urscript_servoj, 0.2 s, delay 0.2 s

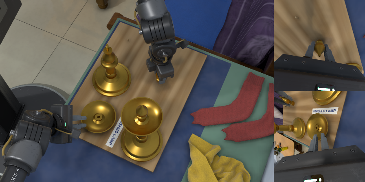R joints 76 40 -101 137 -45 -43 -23, 407 -95 854, 36 51 -78, 24 -86 -45, 12. L joints 96 10 -124 75 -60 13 12, 595 149 821, 0 1 -100, 58 -81 -1, 31. Torso joints 705. Camera 710 -479 1983, -13 42 -90, 96 28 -1
servoj([1.3197, 0.6897, -1.7625, 2.3832, -0.7887, -0.7494, -0.4090]) # right
rq_move(228) # right
servoj([1.6710, 0.1775, -2.1571, 1.3075, -1.0467, 0.2343, 0.2107]) # left
rq_move(183) # left
set_torso([0.705])

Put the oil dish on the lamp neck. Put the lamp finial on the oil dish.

servoj([1.2032, 0.7836, -1.7334, 2.3889, -0.5932, -0.7769, -0.3961]) # right
servoj([1.6708, 0.1775, -2.1573, 1.3061, -1.0451, 0.2321, 0.2103]) # left
rq_move(255) # left
